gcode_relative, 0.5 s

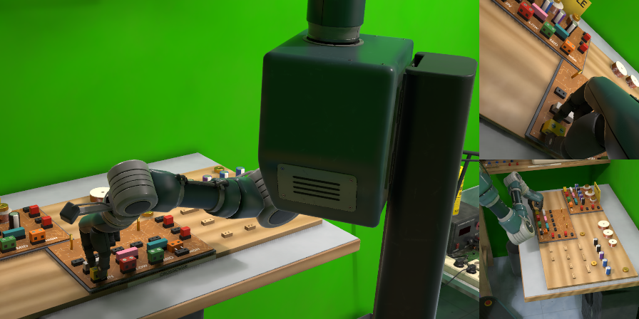R 456 -55 48, 1 -2 -100, 84 -53 2, 7, tips 15 31 125, 16 60 126, 7 45 63, -10 43 56, -22 42 51. Base. Camera -150 931 705, 31 -88 -36, -94 -35 4

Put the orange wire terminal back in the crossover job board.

G91 G1 X-10.2 Y-22.6 Z40.9 A0.2 B0.0 C15.6 S14.2
M100 (thumb) -0.1 -5.0 0.1
M100 (index) -0.9 5.5 0.0
M100 (middle) 0.1 -1.3 8.8
M100 (ring) 0.1 -2.9 6.8
M100 (little) 0.6 -1.7 6.5
